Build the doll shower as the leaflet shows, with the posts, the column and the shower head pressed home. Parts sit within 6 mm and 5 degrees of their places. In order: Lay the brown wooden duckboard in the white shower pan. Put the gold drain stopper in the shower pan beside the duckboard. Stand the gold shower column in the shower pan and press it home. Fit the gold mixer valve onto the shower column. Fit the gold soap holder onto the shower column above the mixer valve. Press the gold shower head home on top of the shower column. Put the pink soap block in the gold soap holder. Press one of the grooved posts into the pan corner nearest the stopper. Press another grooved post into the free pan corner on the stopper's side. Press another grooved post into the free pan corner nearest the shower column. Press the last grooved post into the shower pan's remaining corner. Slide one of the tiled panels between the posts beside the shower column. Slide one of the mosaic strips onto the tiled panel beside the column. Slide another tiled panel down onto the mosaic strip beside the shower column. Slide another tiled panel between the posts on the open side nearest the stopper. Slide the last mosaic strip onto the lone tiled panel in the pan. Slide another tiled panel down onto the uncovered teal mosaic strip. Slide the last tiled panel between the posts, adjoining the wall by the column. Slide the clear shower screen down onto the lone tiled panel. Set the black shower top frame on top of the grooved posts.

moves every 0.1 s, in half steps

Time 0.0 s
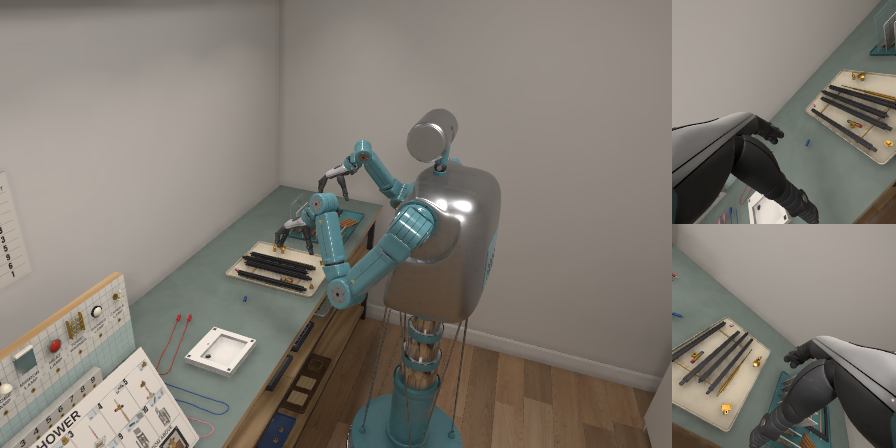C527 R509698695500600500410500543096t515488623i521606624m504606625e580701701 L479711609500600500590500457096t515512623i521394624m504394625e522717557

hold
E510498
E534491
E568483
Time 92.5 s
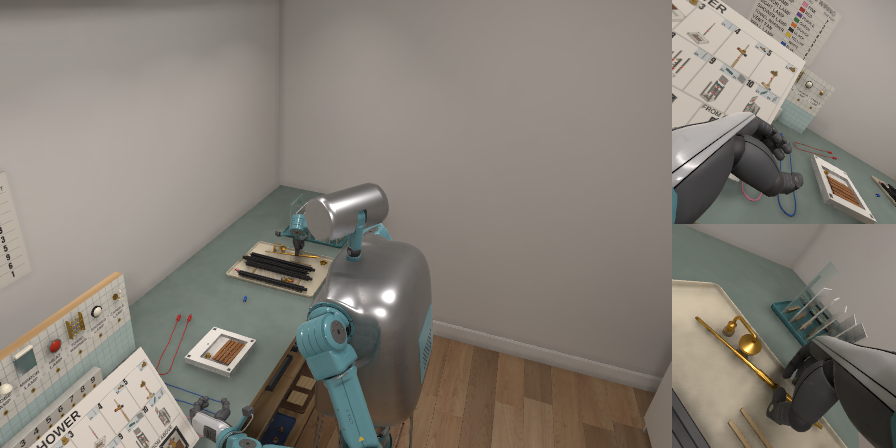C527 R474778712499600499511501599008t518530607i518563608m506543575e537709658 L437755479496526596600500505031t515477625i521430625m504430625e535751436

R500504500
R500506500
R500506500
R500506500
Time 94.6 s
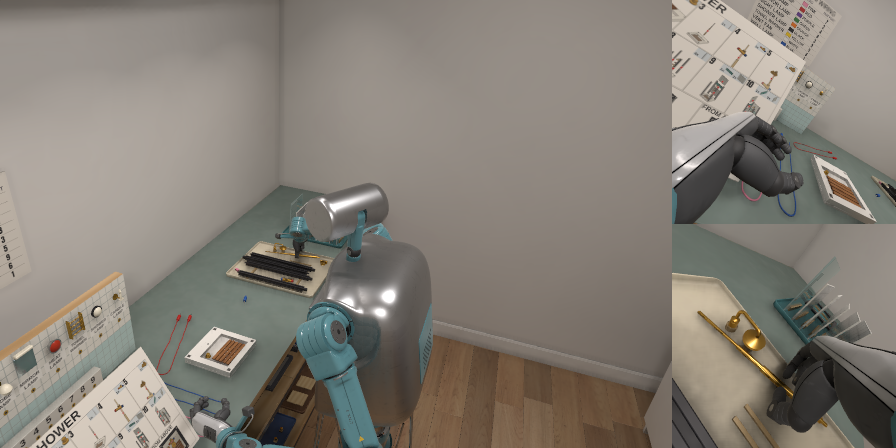C527 R475781712499600500510500599008t518530607i518564608m506543575e536711658 L437755479496526596600500505031t515477625i521430625m504430625e535751436

R500504494
R500504494
R501504496
R500504497
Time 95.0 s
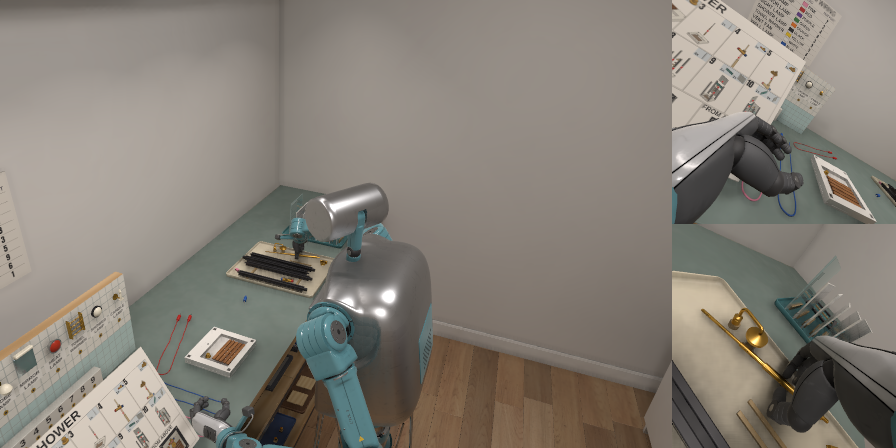C527 R474781710499600500511500599008t518530607i518563608m506543575e537711658 L437755479496526596600500505031t515477625i521430625m504430625e535751436

R500504497
R500506497
hold
R500504500
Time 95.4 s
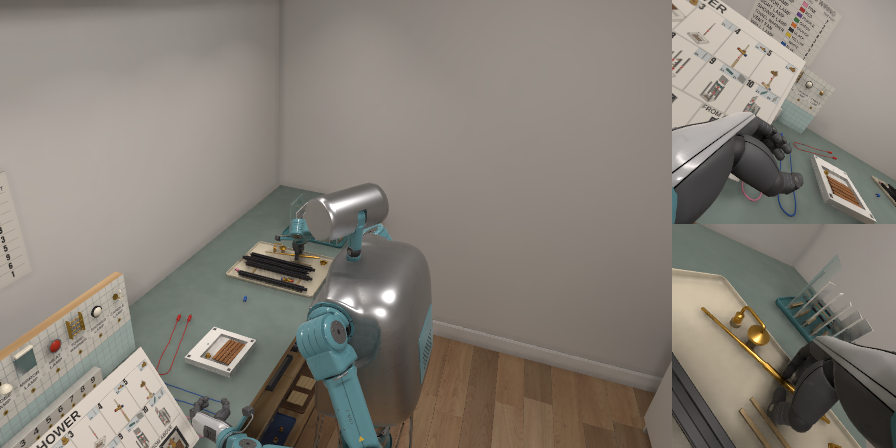C527 R474782710499600500511500599008t518530607i518563608m506543575e537711658 L437755479496526596600500505031t515477625i521430625m504430625e535751436

R500506500
hold
R500500500
Ri500501500
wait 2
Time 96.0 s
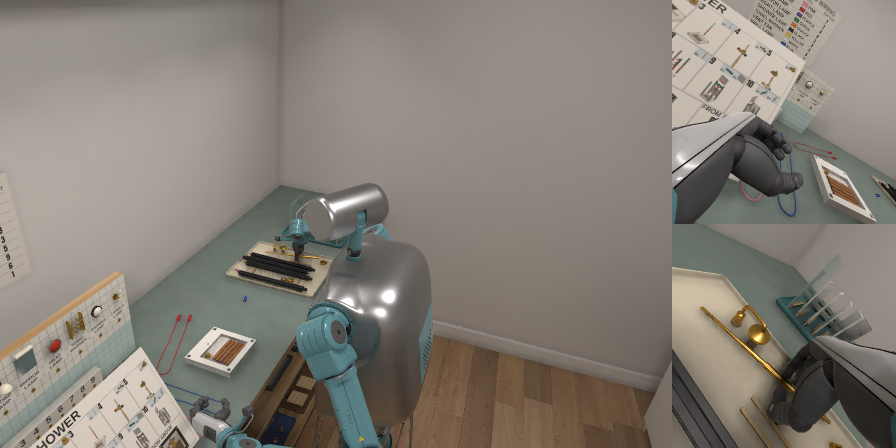C527 R474782710500600500510500599008t518531607i518563607m506543575e537711658 L437755479496526596600500505031t515477625i521430625m504430625e535751436

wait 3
R501500498
R500500497i500501501
R500500497
hold
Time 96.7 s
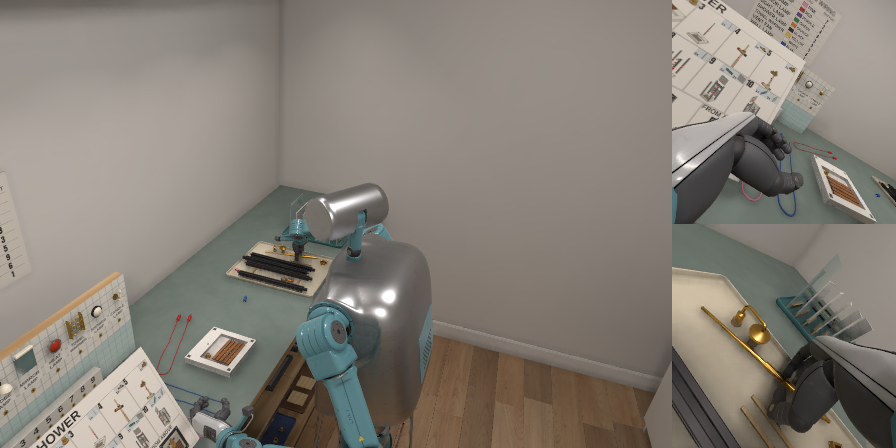C527 R474782709499600500510501599008t518530607i518564608m506543575e537711658 L437755479496526596600500505031t515477625i521430625m504430625e535751436

Ri500499500
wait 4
R500502500
hold
R498504499
hold
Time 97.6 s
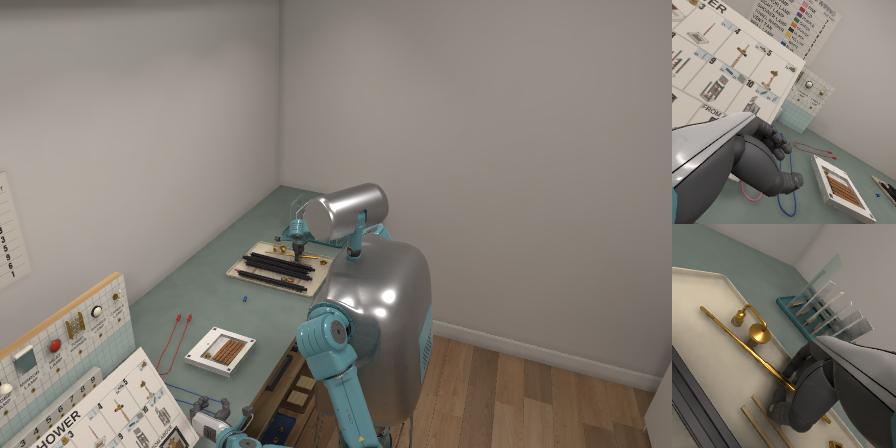C527 R474782709499600499511501599008t517530607i518563608m506543575e537711657 L437755479496526596600500505031t515477625i521430625m504430625e535751436

R500502500
R500502500
R500504500
hold
Ri499500500
hold
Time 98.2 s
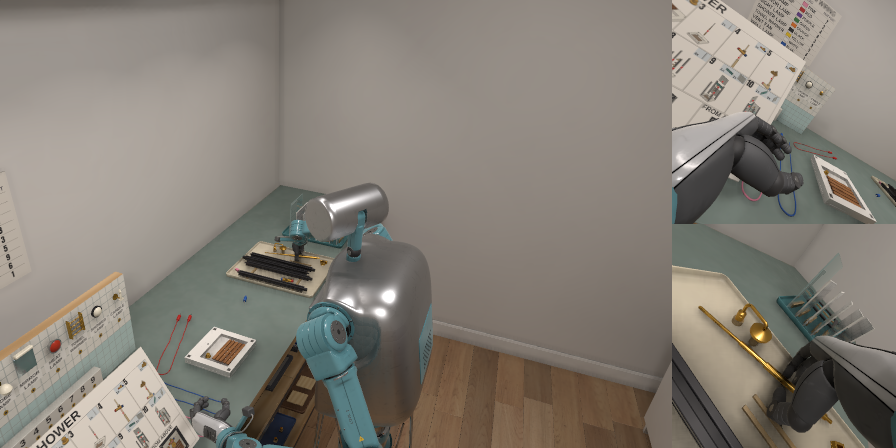C527 R474783709499600500511500599008t518530607i518563608m506543575e536711657 L437755479496526596600500505031t515477625i521430625m504430625e535751436

R500504500500500500500
Ri500501500
Rt500505500i500496500
hold
R500502500
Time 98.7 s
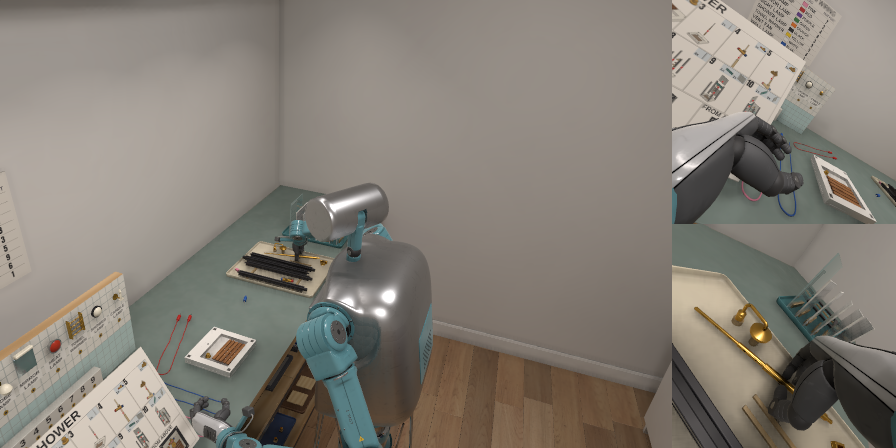C527 R474783709499600500511500599003t517533607i518561607m506543575e536712657 L437755479496526596600500505031t515477625i521430625m504430625e535751436

Ri500496501
Rt500501500i500496501
Rt500501500i500495501
R500504497t500502500i500501500
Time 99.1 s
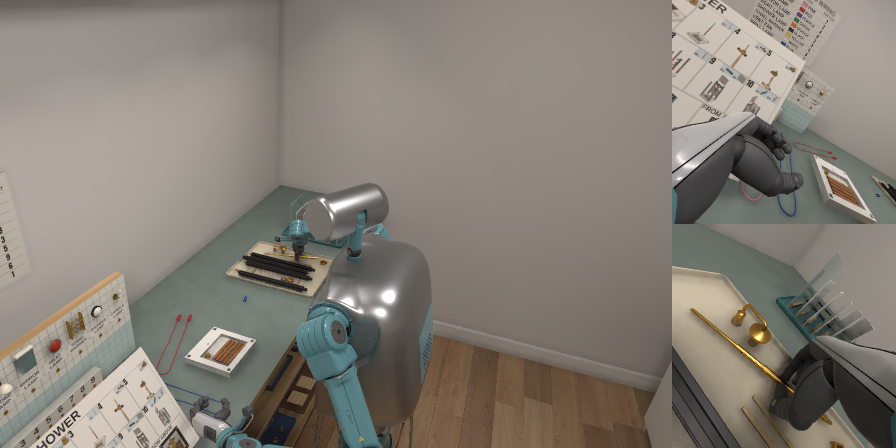C527 R474783710499600500511500599000t517535607i518557608m506543575e537711657 L437755479496526596600500505031t515477625i521430625m504430625e535751436

Rt500500499i500499499m500500499
Rt501502498i501497498m500500497
hold
Ri501496499m500500497
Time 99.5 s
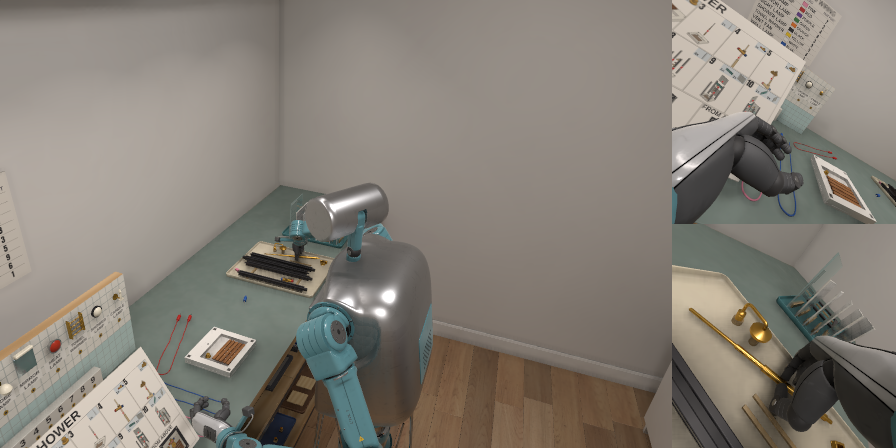C527 R474783709499600500511500599000t518536606i519556607m506543572e537712657 L437755479496526596600500505031t515477625i521430625m504430625e535751436

R500500500t500502499m500500497
R498498499t500503499m500500497
R498496499m500500497
R498494499i500497499m500500497
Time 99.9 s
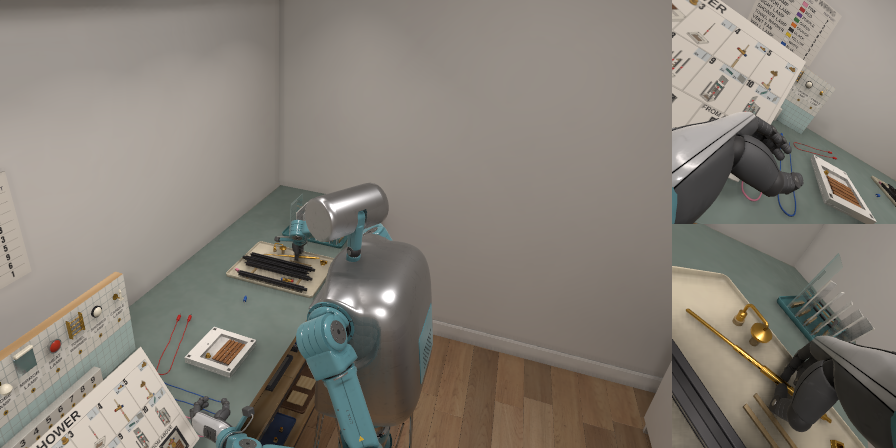C527 R474783709499600500511500599000t518536606i519556608m506544569e537711657 L437755479496526596600500505031t515477625i521430625m504430625e535751436

R500494500
R500494497m500500497
hold
R501496498
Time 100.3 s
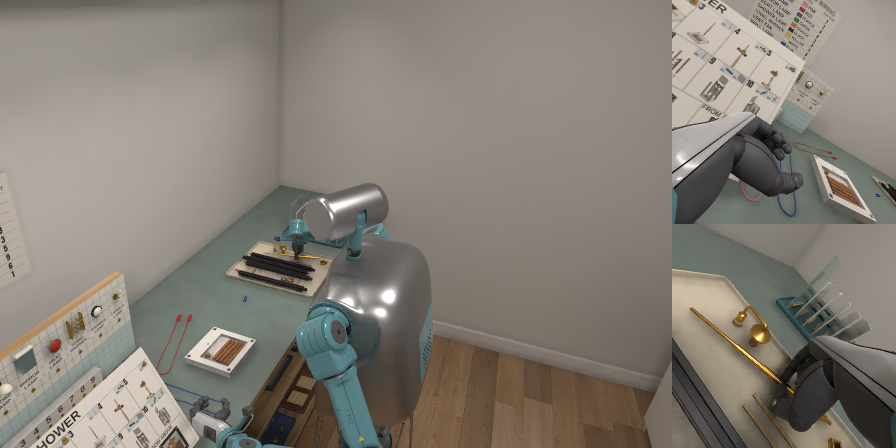C527 R474782709499600500511500599000t518536606i519556608m506544565e537711658 L437755479496526596600500505031t515477625i521430625m504430625e535751436

hold
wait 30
R498498499
R500494497
R500488494
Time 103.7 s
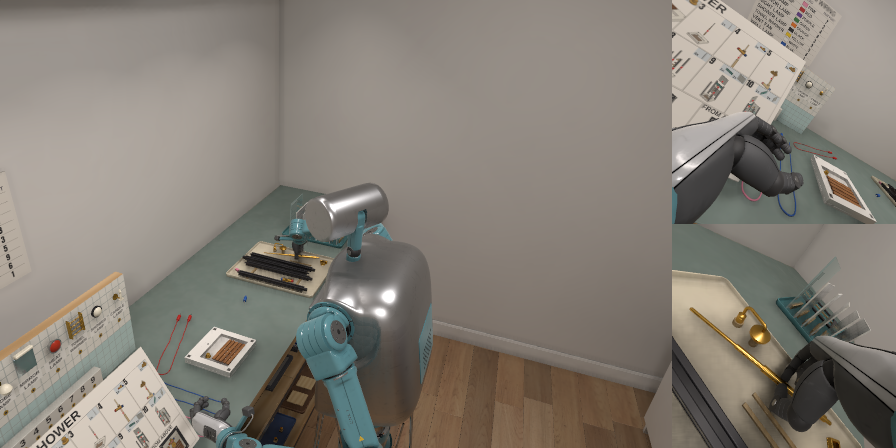C527 R474781708499600500511500599000t518536606i519556608m506544565e537711658 L437755479496526596600500505031t515477625i521430625m504430625e535751436

R501480493
R499466492
R499452492
R496438489
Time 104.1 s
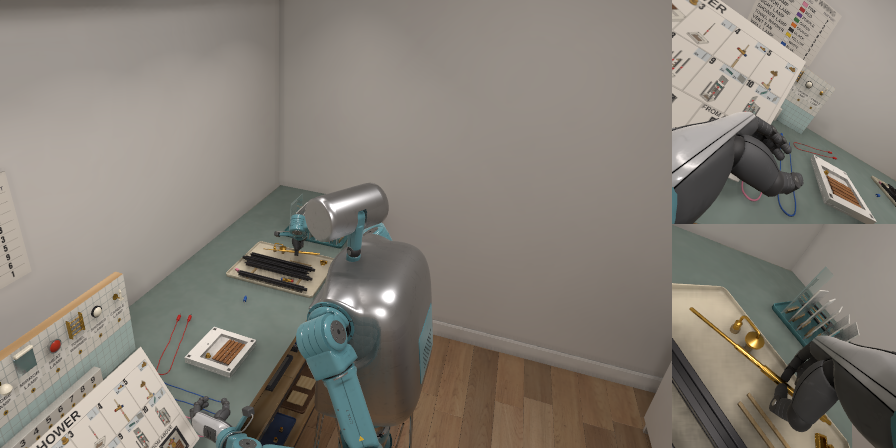C527 R474774707499600500511500599000t518536606i519556608m506544565e540708659 L437755479496526596600500505031t515477625i521430625m504430625e535751436

R496430483500498503500
R493434471498498509500
R491446458495496512500
R487462441494494516500
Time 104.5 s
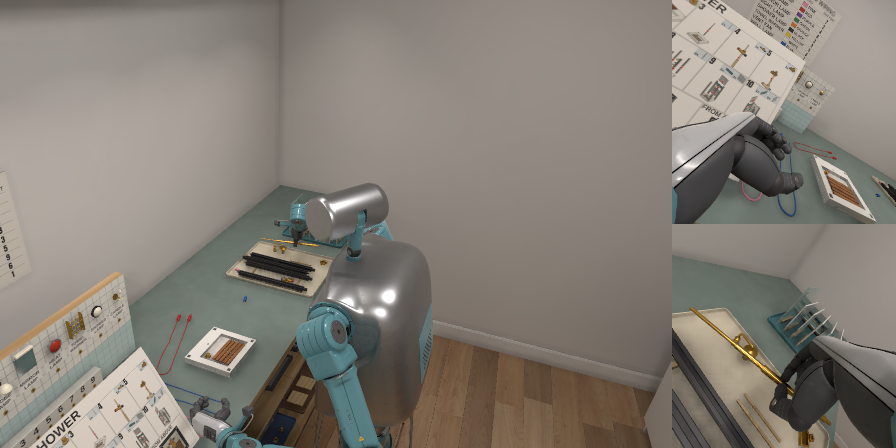C527 R472761701494600499509502600000t518536606i519556608m506544565e545703660 L437755479496526596600500505031t515477625i521430625m504430625e535751436

R484474426493492520500
R482480419493492523500
R481482418492490525500
R481484418492490525500
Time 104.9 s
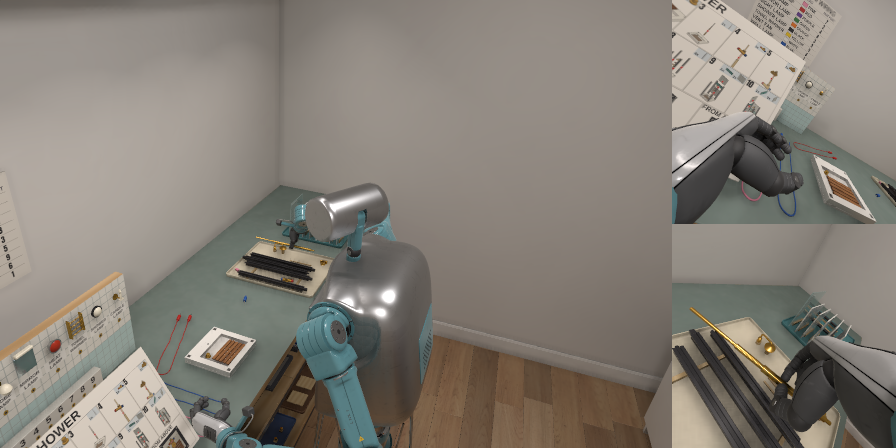C527 R468755684478597494502507600000t518536606i519556608m506544565e552700660 L437755479496526596600500505031t515477625i521430625m504430625e535751436

R479484419492492525500
R479482419492492525500
R481482418492490525500
R482484419494490526500
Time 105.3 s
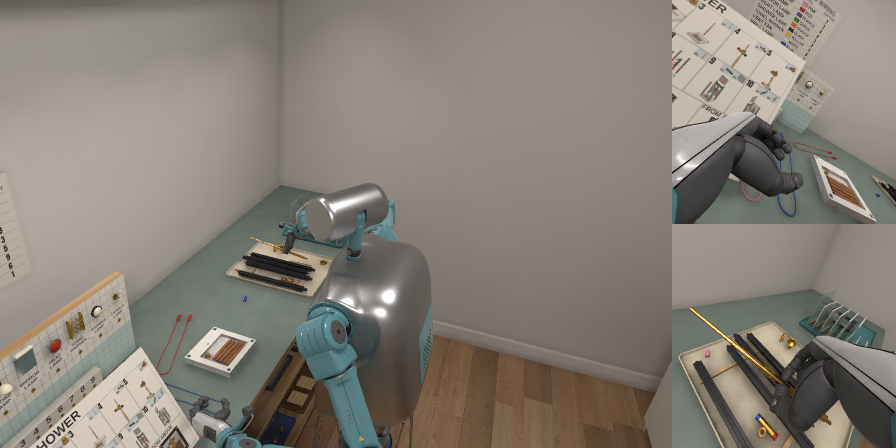C527 R464752668463592488495511599000t518536606i519556608m506544565e556698660 L437755479496526596600500505031t515477625i521430625m504430625e535751436

R481484421494490526500
R479484419492490525500
R479482419492490525500
R479484419492492525500
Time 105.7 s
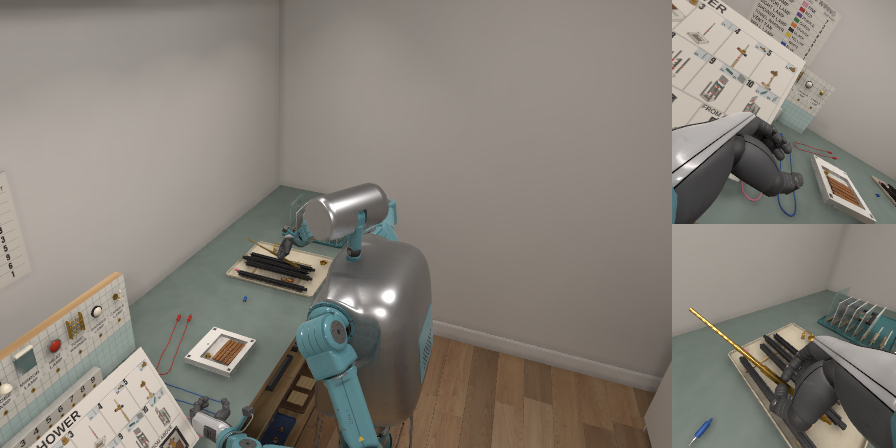C527 R459748651447583481485514598000t518536606i519555608m506544565e556698659 L437755479496526596600500505031t515477625i521430625m504430625e535751436

R477486420492492525500e483510501
R474486420494490526500
R471488420494490526500
R470496422493490523500
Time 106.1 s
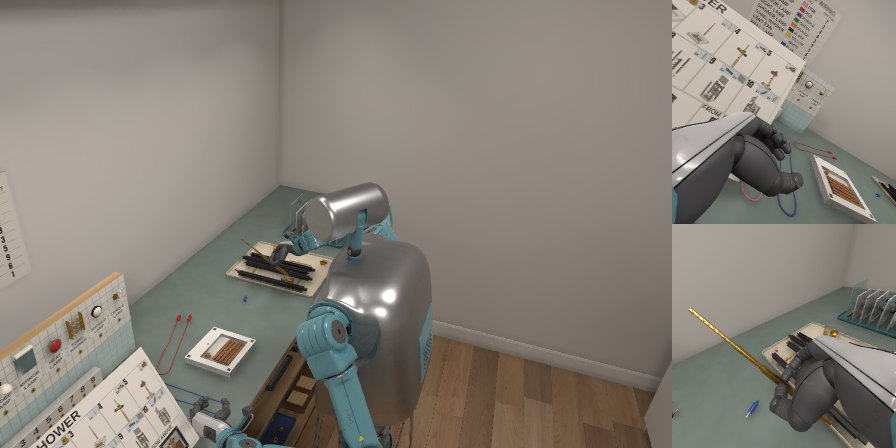C527 R453744631433569472475515596000t518536606i519555608m506544565e552702659 L437755479496526596600500505031t515477625i521430625m504430625e535750436

R465496423492490525500
R461498425494492526500
R460500424494492526500e446554486
R460502424495490525500
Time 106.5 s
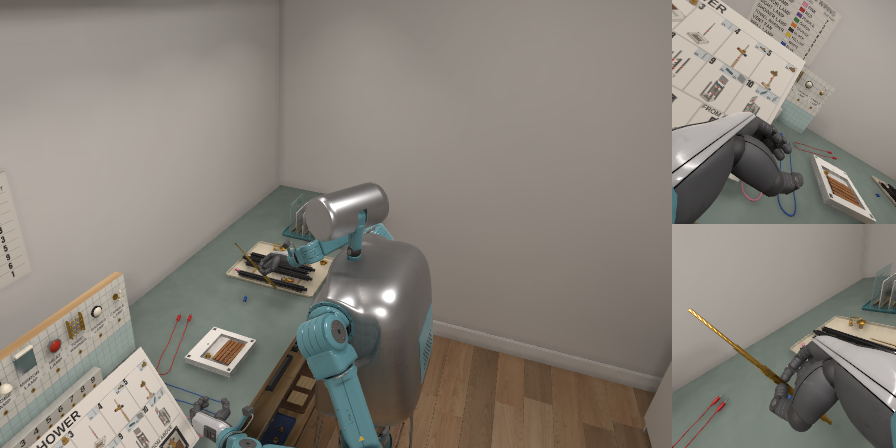C527 R444743615424554465467514593000t518536606i519555608m506544565e541713657 L437755479496526596600500505031t515477625i521430625m504430625e535751436

R458502422495490525500
R458500422492492525500
R460500424492492525500e462582452
R460500424494490526500e477596438
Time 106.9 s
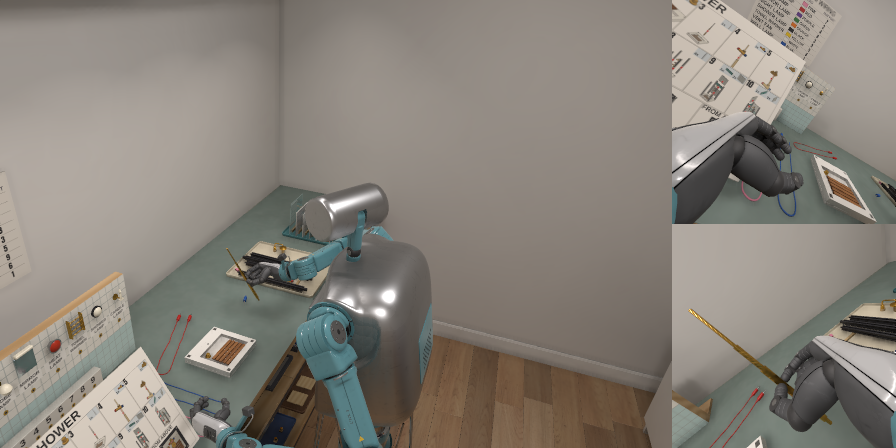C527 R435742598418538457458511590000t518536606i519555608m506544565e531728650 L437755479496526596600500505031t515477625i521430625m504430625e535751436

R459500425494490526500e485600425
R459500425494492526500e487588420
R459500425495492525500e488578416
R460500424495492525500e489570412
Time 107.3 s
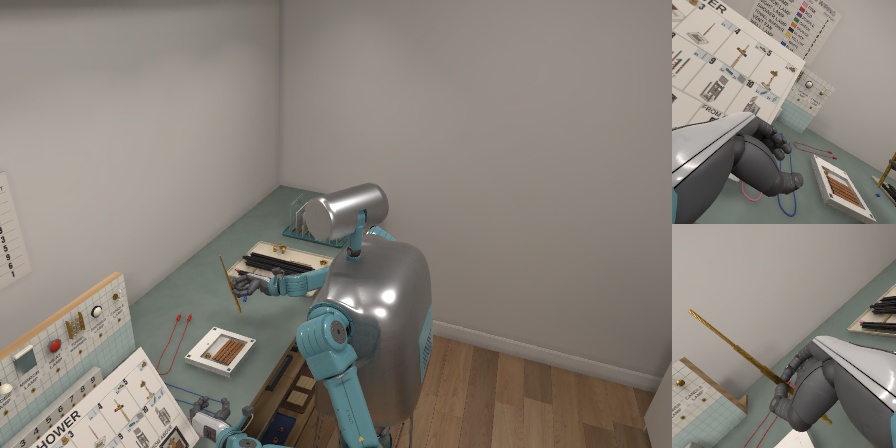C527 R426742581416521450450507587000t518536606i519555608m506544565e528747633 L437755479496526596600500505031t515477625i521430625m504430625e535751436

R459502425492492525500e490562410
R460502429493492523500e493552410
R464506435496492520500e497546408
R466512445495494515500e499536412
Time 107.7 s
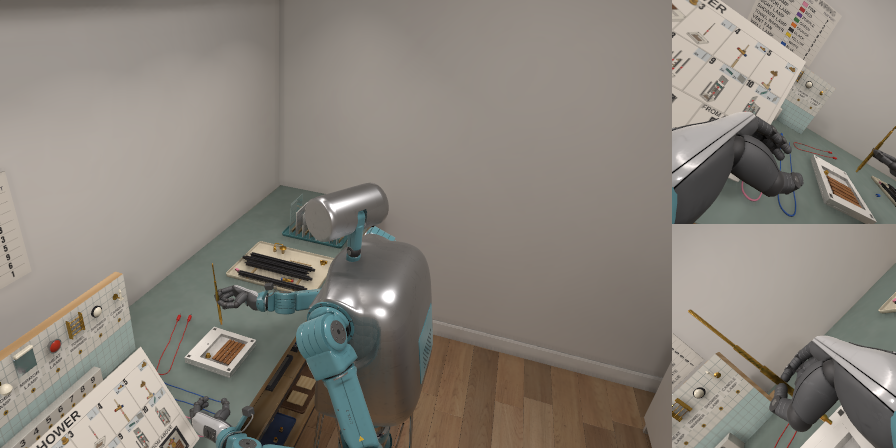C527 R418742566417505445445501583000t518536606i519555608m506544565e526759614 L437755479496526596600500505031t515477625i521430625m504430625e535751436

R470518456497496510500e501526422
R476522469e504518437
R483526480
R489526488
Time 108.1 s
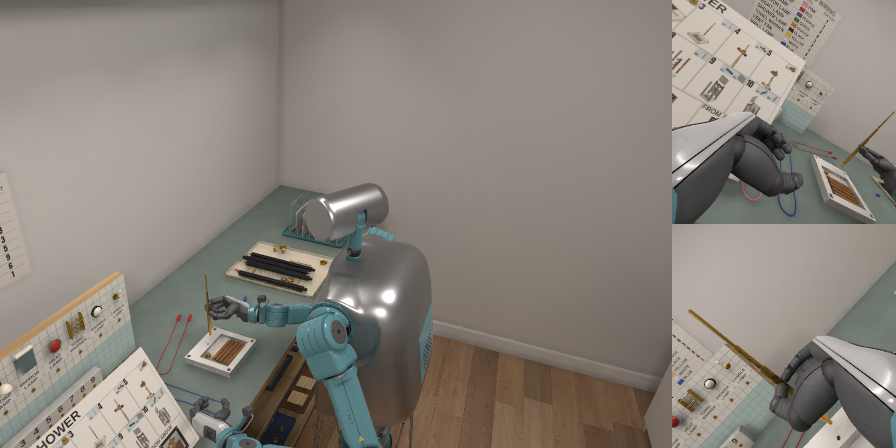C527 R412746559418500443443500582000t518536606i519555608m506544565e526763600 L437755479496526596600500505031t515477625i521430625m504430625e535751436

R494522495
R498516499
R500510500
hold
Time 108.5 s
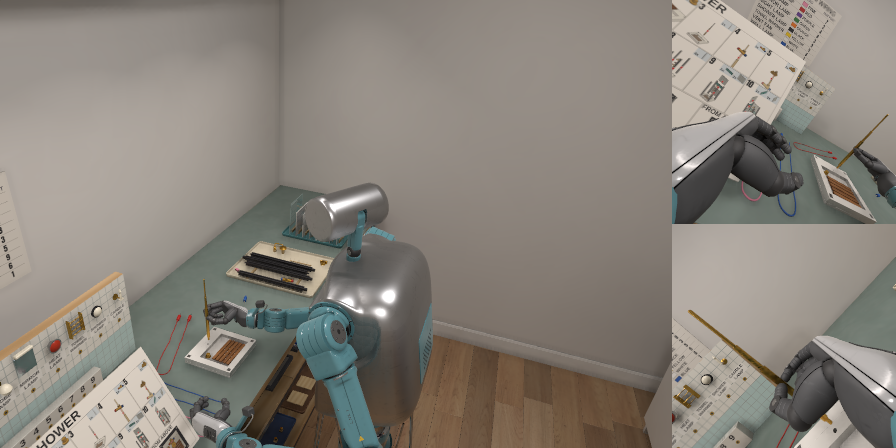C527 R411750558418500443443500582000t518536606i519555608m506544565e527763598 L437755479496526596600500505031t515477625i521430625m504430625e535751436

hold
hold
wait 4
E508499
E532498
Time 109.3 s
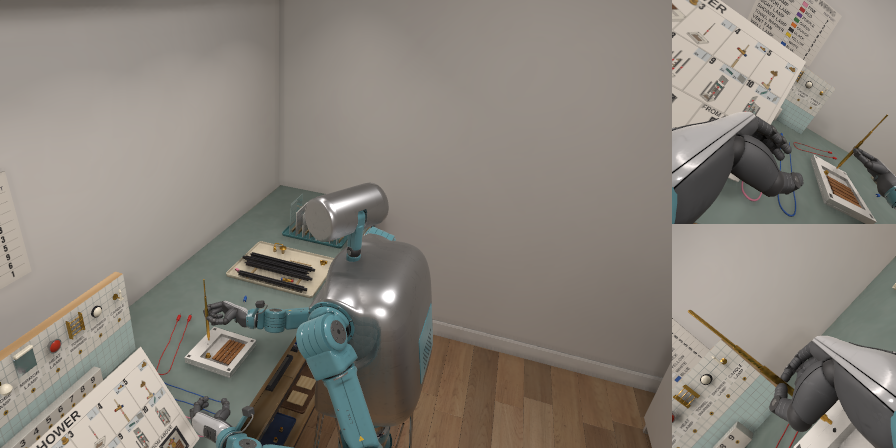C527 R411750558418500443443500582000t518536606i519555608m506544565e527763598 L437755479496526596600500505031t515477625i521430625m504430625e535751436

E564496
E593495
E606494
E600494
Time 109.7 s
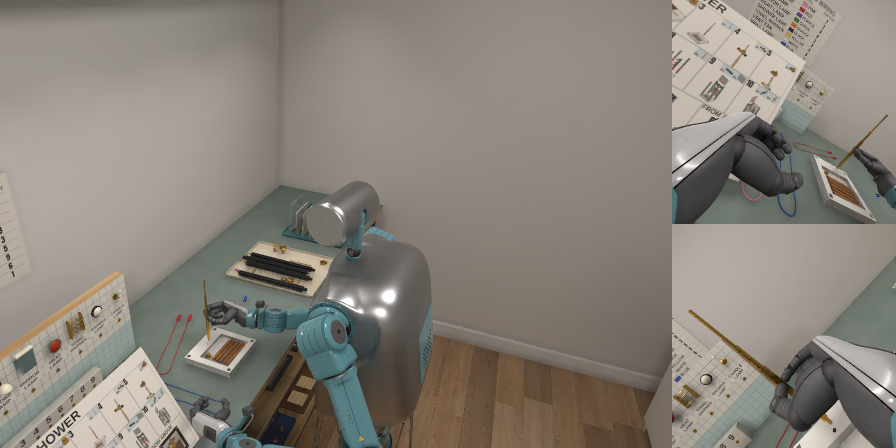C527 R411750558418500443443500582000t518536606i519555608m506544565e527763598 L437755479496526596600500505031t515477625i521430625m504430625e535751436

E574496
hold
hold
hold
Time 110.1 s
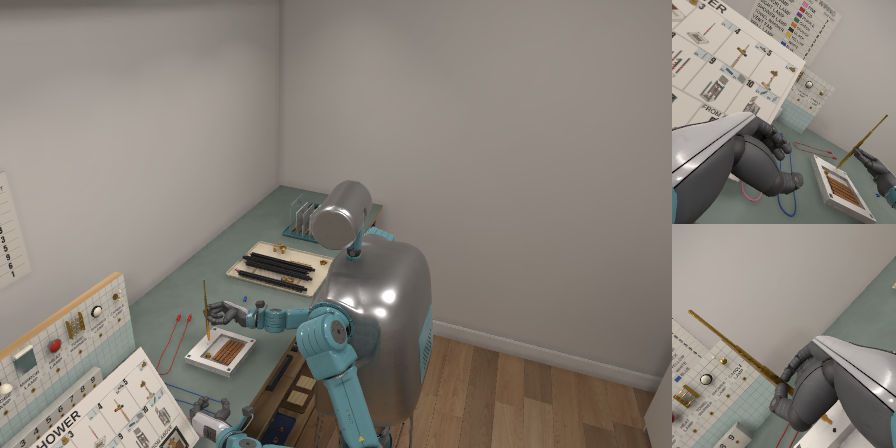C527 R411750558418500443443500582000t518536606i519555608m506544565e527763598 L437755479496526596600500505031t515477625i521430625m504430625e535751436

hold
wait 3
R498502501498500501500
R498504501
R498508501496500499500i501496498m500501499
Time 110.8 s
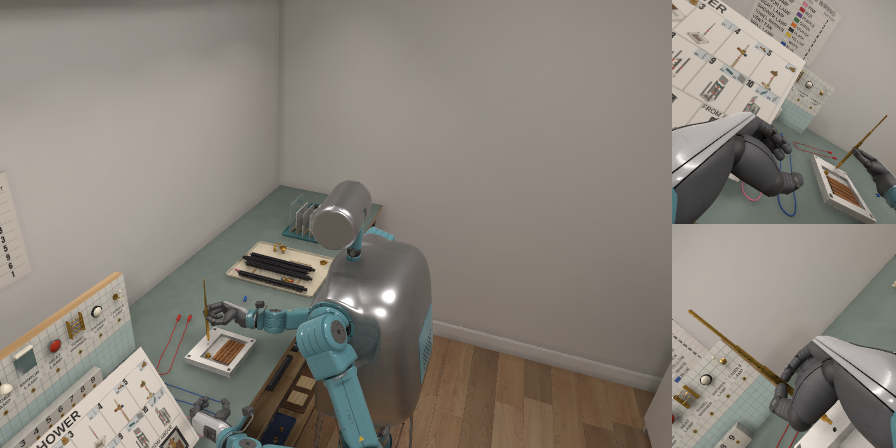C527 R411750558418499443443501582000t518536606i519555608m506544565e527763598 L437755479496526596600500505031t515477625i521430625m504430625e535751436

R498510501493500498500
R498508499
R498506499498500499500
hold
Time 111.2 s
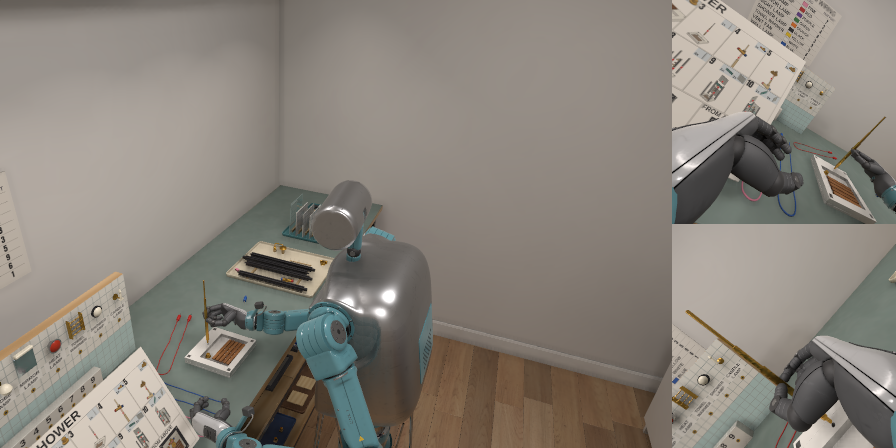C527 R411752558418498443443504582000t518536606i519555608m506544564e527764596 L437755479496526596600500505031t515477625i521430625m504430625e535751436

R500502500498500501500
hold
hold
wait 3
R502500499
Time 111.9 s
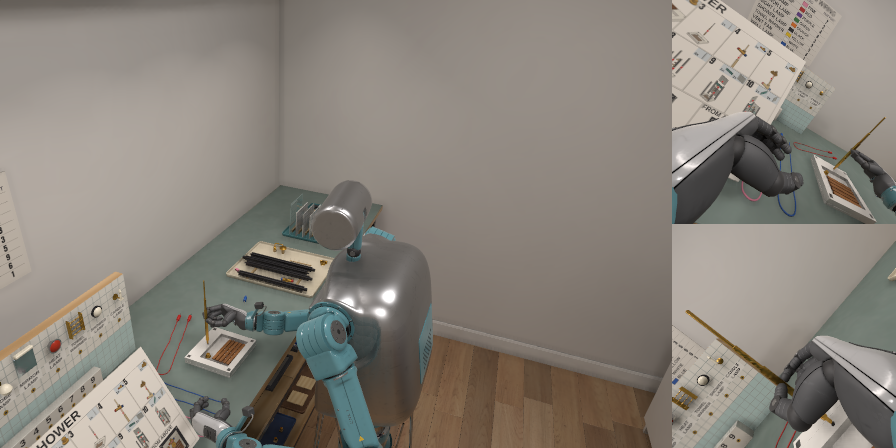C527 R411752558418498443443505582000t518536606i519555608m506545564e527764596 L437755479496526596600500505031t515477625i521430625m504430625e535751436

hold
R502500499
hold
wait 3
R500502500
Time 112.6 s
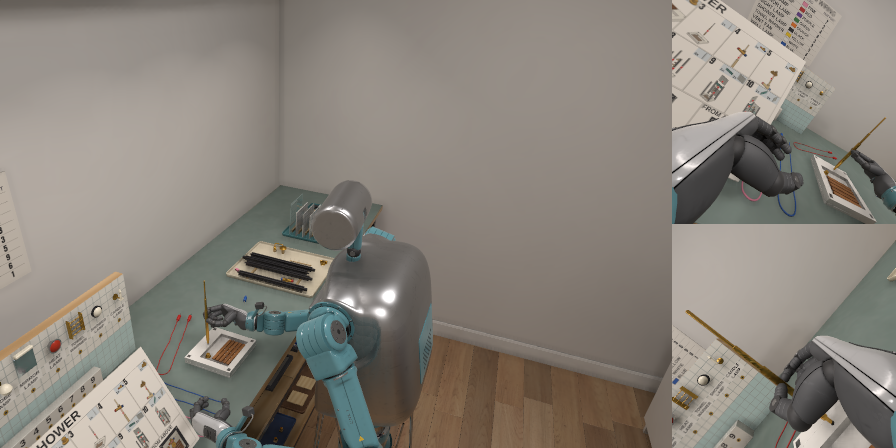C527 R411752558418498443443505582000t518536606i519555608m506545564e527764596 L437755479496526596600500505031t515477625i521430625m504430625e535751436

hold
R500504500
hold
R500502500
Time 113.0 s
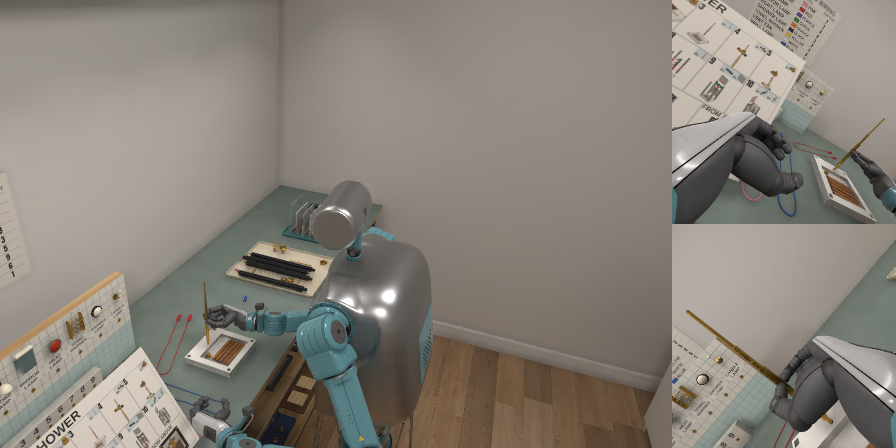C527 R411753558418498443443505582000t518536606i519555608m506545564e528764596 L437755479496526596600500505031t515477625i521430625m504430625e535751436

R500502500
R500504500
hold
R500502500
hold
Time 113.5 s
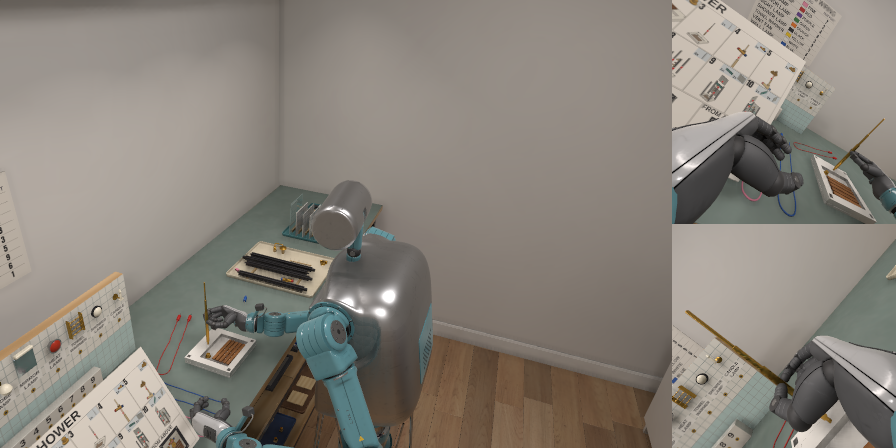C527 R411754558418498443443505582000t518536606i519555608m506545564e528764595 L437755479496526596600500505031t515477625i521430625m504430625e535751436

R500502500
R500504500
hold
R500504500
R501504502
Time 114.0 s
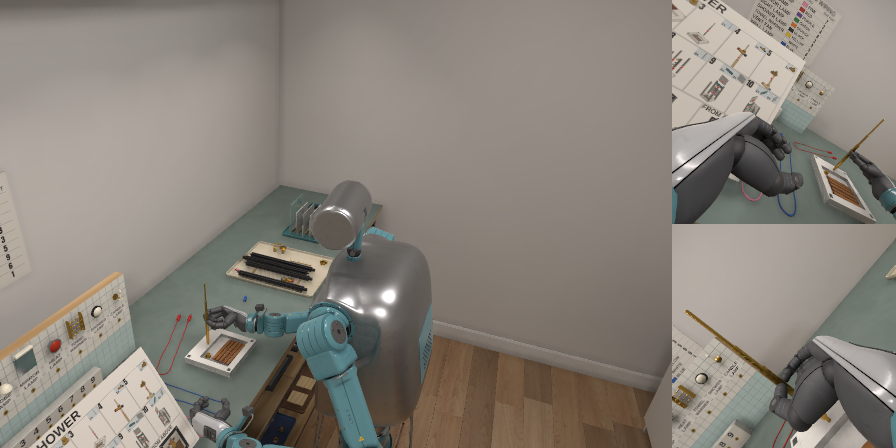C527 R411754558418498443443505582000t518536606i519555608m506545564e528764595 L437755479496526596600500505031t515477625i521430625m504430625e535751436

R501504502
R500500500
hold
hold
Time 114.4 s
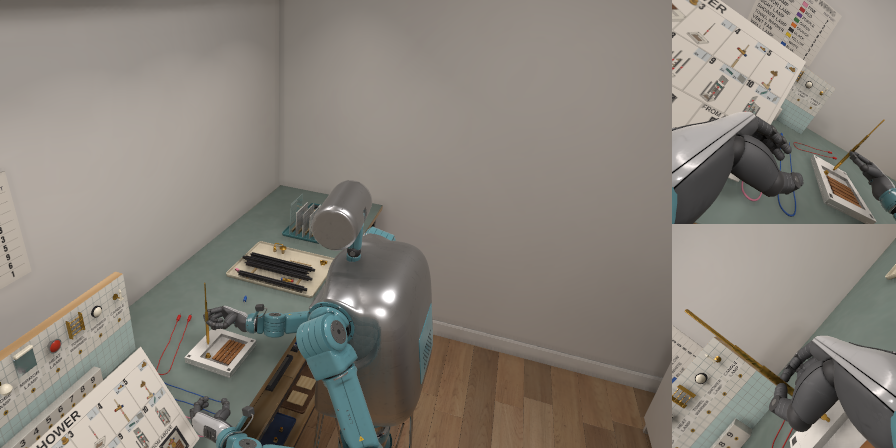C527 R411754558418498443443505582000t518536606i519555608m506545564e528764595 L437755479496526596600500505031t515477625i521430625m504430625e535751436

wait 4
Rt501506498i501494497m500500501
Rt501510496i501491495
Rm500500499
Ri502490494
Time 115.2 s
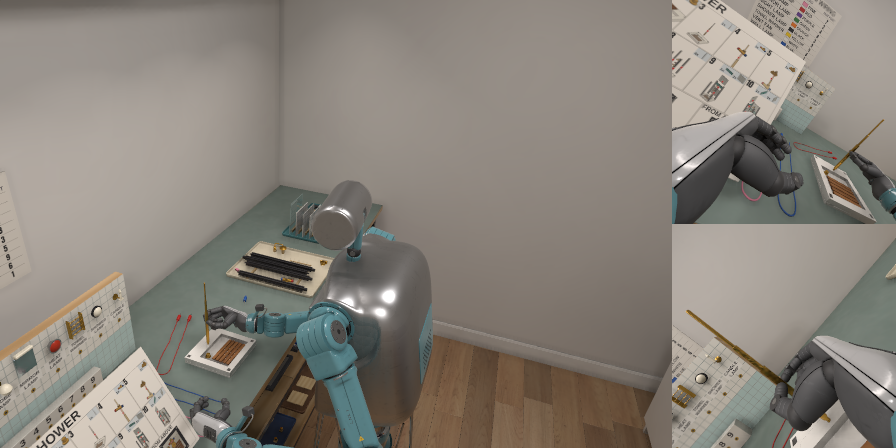C527 R411754558418498443443505582000t518537606i519555608m506544565e528764595 L437755479496526596600500505031t515477625i521430625m504430625e535751436

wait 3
R500502500
hold
R500504500
hold
R501506502
hold
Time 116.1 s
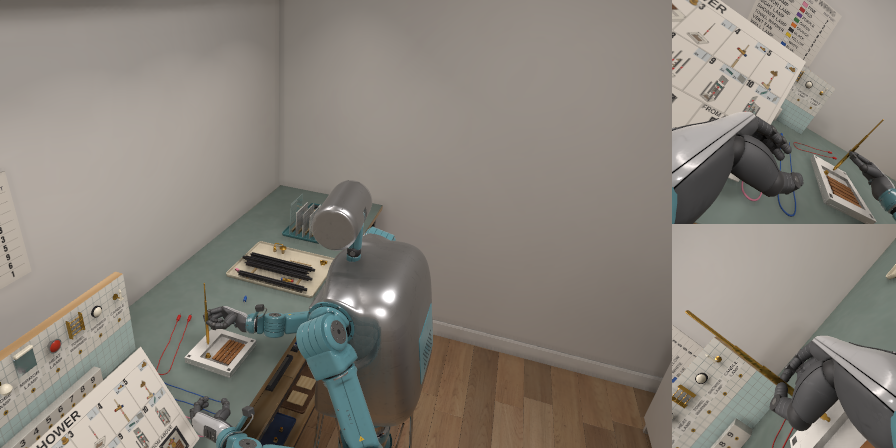C527 R411754558418498443443505582000t518537606i519555608m506544563e528764595 L437755479496526596600500505031t515477625i521430625m504430625e535751436

R500506500
R500504500
R500504500
hold
R500506500
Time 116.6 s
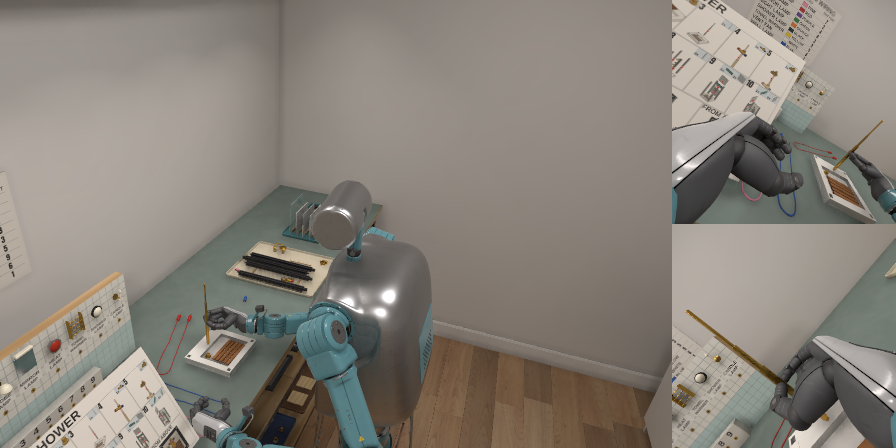C527 R411755558418498443443505582000t518537606i519555608m506544563e528764595 L437755479496526596600500505031t515477625i521430625m504430625e535751436

hold
R500506500
hold
R501508502
hold
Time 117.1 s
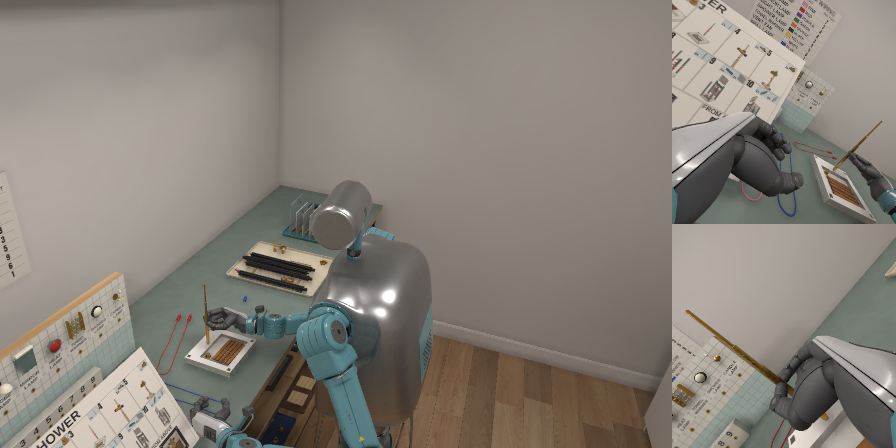C527 R411755558418497443443505582000t518537606i519555608m506544563e528764594 L437755479496526596600500505031t515477625i521430625m504430625e535751436

R500508500
R500508500
hold
R501510502
hold
R500510500
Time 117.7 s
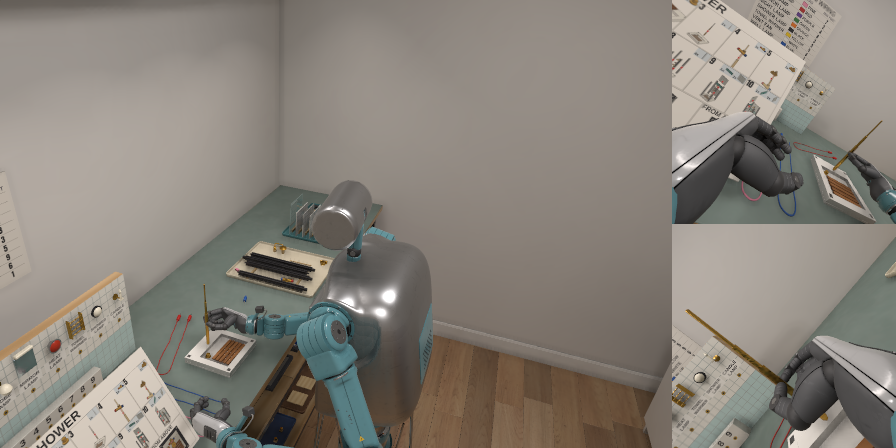C527 R411756558418497443443505582000t519537606i519555608m506544563e528764594 L437755479496526596600500505031t515477625i521430625m504430625e535751436

R502512499
hold
hold
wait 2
R501512502
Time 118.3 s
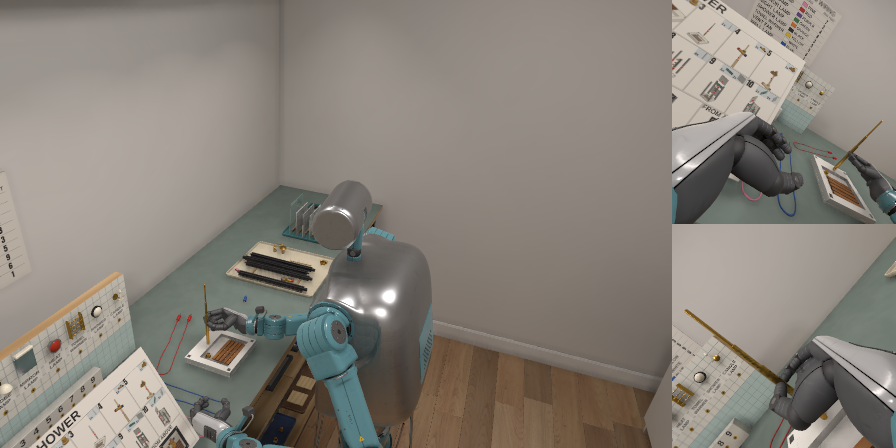C527 R411756558418497443443504582000t519537606i519555608m506544563e529764594 L437755479496526596600500505031t515477625i521430625m504430625e535751436

hold
R500514500
hold
R502510499
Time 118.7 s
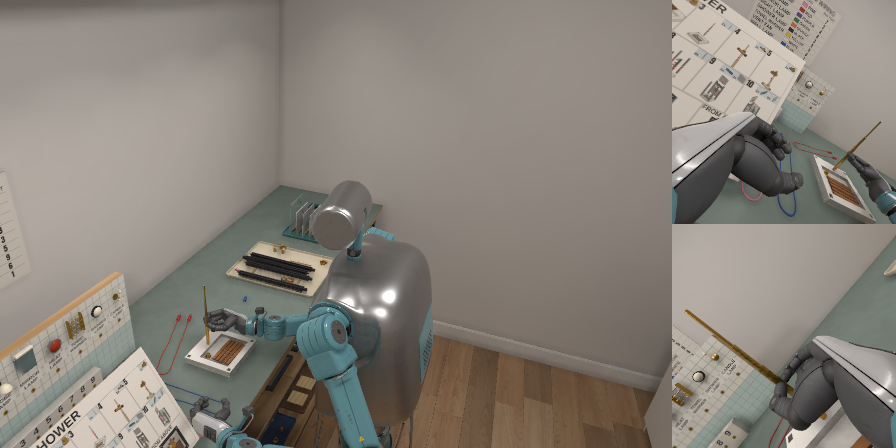C527 R411757558418497443443505582000t519537606i519555608m506544563e529765594 L437755479496526596600500505031t515477625i521430625m504430625e535751436

R502510499
R500510500
R501512502
hold
hold
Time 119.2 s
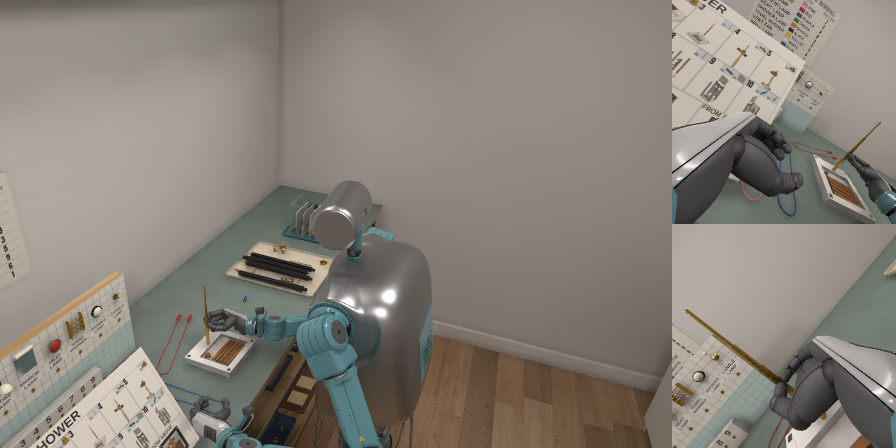C527 R411757558418497443443504582000t519537606i519555608m506544563e529765594 L437755479496526596600500505031t515477625i521430625m504430625e535751436

R500514500
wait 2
R502514501
R502516501
hold
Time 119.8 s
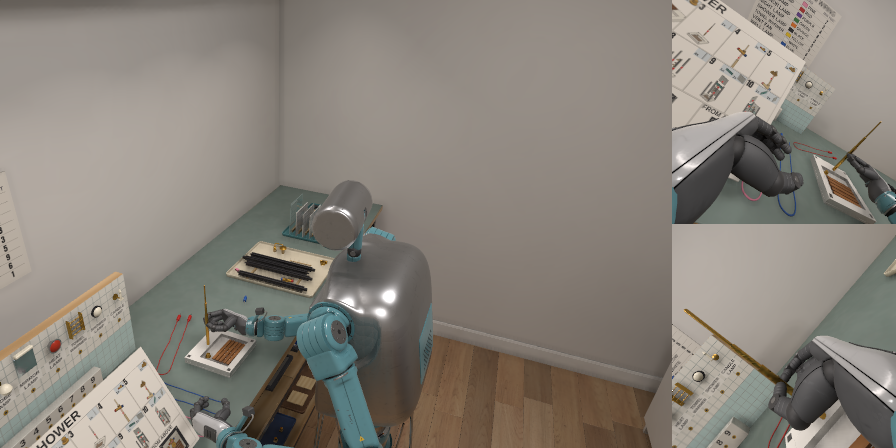C527 R411757558418497443443504582000t520537606i519555608m506544563e529765593 L437755479496526596600500505031t515477625i521430625m504430625e535751436

R500516500
R500516500
R502518501
Rt498509496i502490493m500501499
hold
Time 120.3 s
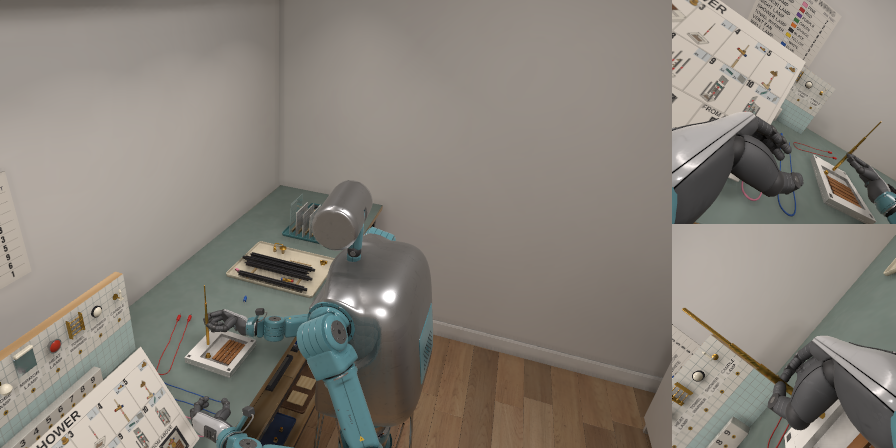C527 R411758558418497443443504582000t520536606i519555608m506544563e529765593 L437755479496526596600500505031t515477625i521430625m504430625e535751436

hold
R500512500
R500510500
R501506502
R502504501
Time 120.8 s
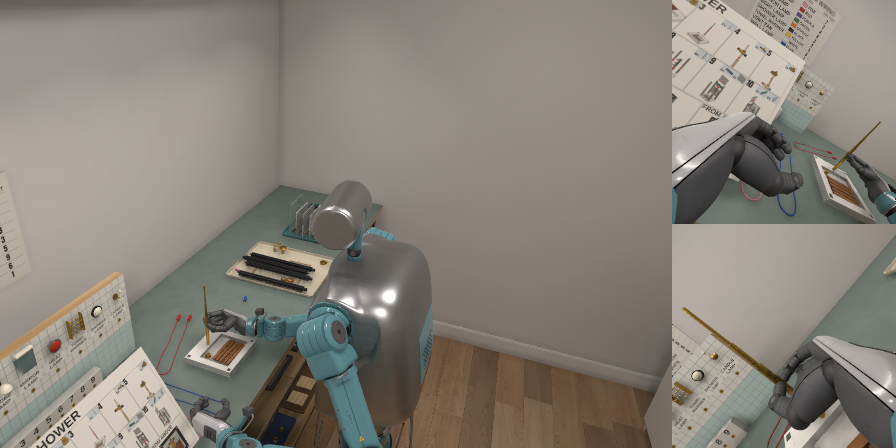C527 R411758558418498443443505582000t520537606i520555608m506545562e529765593 L437755479496526596600500505031t515477625i521430625m504430625e535751436

R502500499
R500498500
R500498500
R501496502
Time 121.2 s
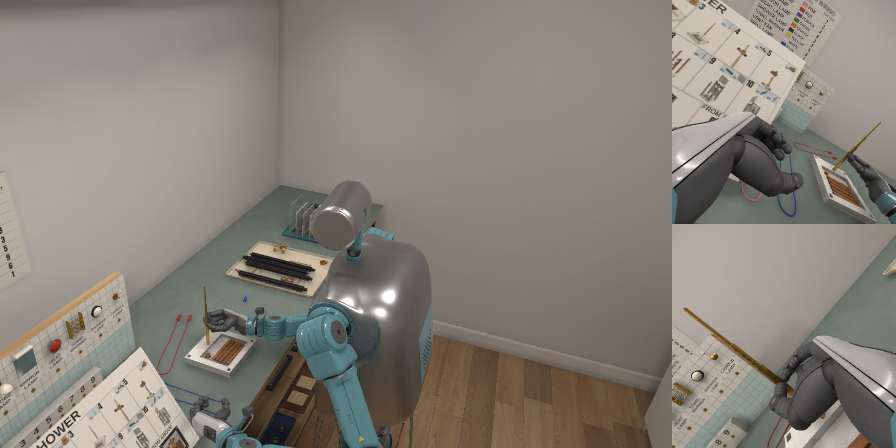C527 R411757558418498443443505582000t519537606i520555608m506545562e529765593 L437755479496526596600500505031t515477625i521430625m504430625e535751436

R500494500
R500494500
R500492500
hold
